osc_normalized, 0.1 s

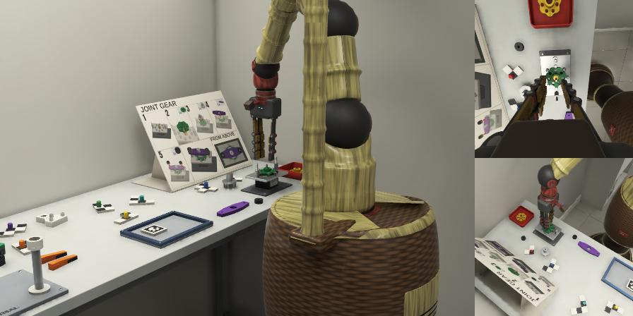R 526 -333 117, 1 0 -100, -100 -6 -1, 34. Camera -708 1163 599, 65 -72 -25, -74 -67 -1

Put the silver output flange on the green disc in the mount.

[0.111, 0.073, 0.023, 0.000, 0.000, 0.000, 0.44]
